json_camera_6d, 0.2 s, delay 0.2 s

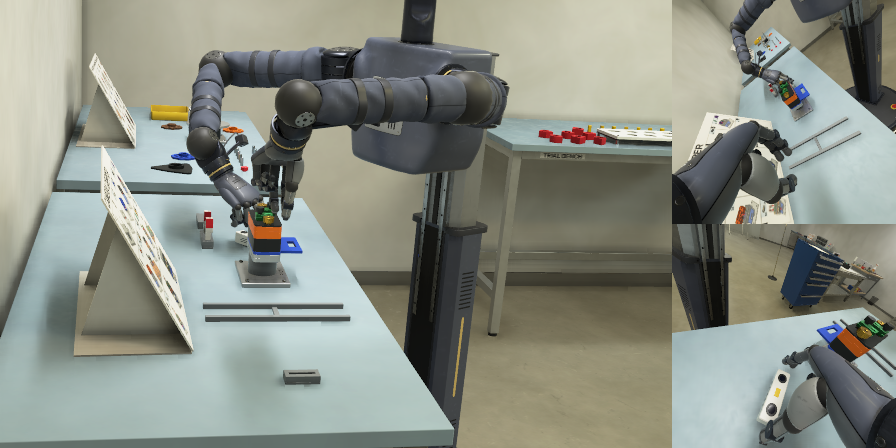R -192 9 2145, 9 89 45, 76 23 -61, 96, tips 15 -10 124, 23 101 126, 6 104 125, -10 40 66, -21 39 59. L -89 -26 1588, -8 96 26, 29 28 -91, 26, tips 14 -26 124, 24 -67 125, 6 -67 125, -10 -40 66, -22 -39 60. Base. Camera 1490, 8 -96 -27
{"right": {"position": [-0.192, 0.009, 2.145], "rotation": [0.641, -0.401, 0.654, 0.762, 0.230, -0.605], "gripper": 0.096, "thumb": [0.015, -0.010, 0.124], "index": [0.023, 0.101, 0.126], "middle": [0.006, 0.104, 0.125], "ring": [-0.010, 0.040, 0.066], "little": [-0.021, 0.039, 0.059]}, "left": {"position": [-0.089, -0.026, 1.588], "rotation": [0.952, -0.006, 0.305, 0.295, 0.276, -0.915], "gripper": 0.026, "thumb": [0.014, -0.026, 0.124], "index": [0.024, -0.067, 0.125], "middle": [0.006, -0.067, 0.125], "ring": [-0.010, -0.040, 0.066], "little": [-0.022, -0.039, 0.060]}, "base": [0.000, 0.000, 0.000]}

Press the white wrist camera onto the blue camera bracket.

{"right": {"position": [-0.193, 0.029, 2.151], "rotation": [0.635, -0.397, 0.663, 0.768, 0.227, -0.599], "gripper": 0.096, "thumb": [0.015, -0.010, 0.124], "index": [0.024, 0.103, 0.125], "middle": [0.006, 0.104, 0.125], "ring": [-0.010, 0.040, 0.066], "little": [-0.021, 0.039, 0.059]}, "left": {"position": [-0.089, -0.026, 1.588], "rotation": [0.952, -0.006, 0.305, 0.295, 0.276, -0.915], "gripper": 0.026, "thumb": [0.014, -0.026, 0.124], "index": [0.024, -0.067, 0.125], "middle": [0.006, -0.067, 0.125], "ring": [-0.010, -0.040, 0.066], "little": [-0.021, -0.039, 0.060]}, "base": [0.000, 0.000, 0.000]}
